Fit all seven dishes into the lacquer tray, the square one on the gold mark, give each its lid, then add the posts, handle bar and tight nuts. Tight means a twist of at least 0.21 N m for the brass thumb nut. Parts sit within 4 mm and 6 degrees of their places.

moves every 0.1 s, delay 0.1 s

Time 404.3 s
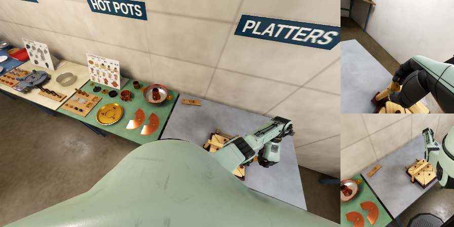C557 R646692289500600500484500401032t519531648i531581650m508583649r486550569e572622282

Rr501499506
Rr501499505
Rr500499503
Rr500500502
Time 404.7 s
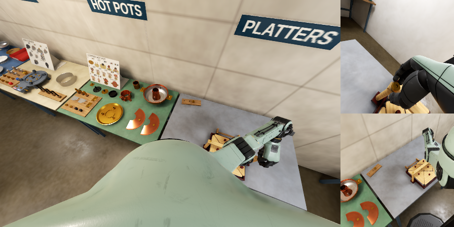C557 R646692289500600500484500401034t519530648i530583650m508583650r487549578e572622282

hold
R500500499500498500500
R500500498500494500500
R499500498500488500500
R499500499500483500500
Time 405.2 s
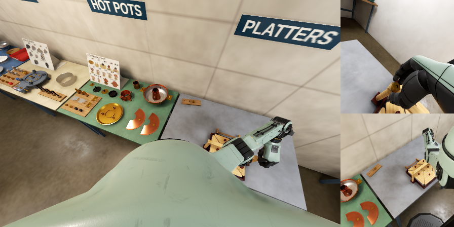C557 R646692288500600500488500401034t519530648i530583650m508583650r487549580e571623281

R499500500500477500500
R500500500500471500500
R500500500500467500500
R499500500500466500500
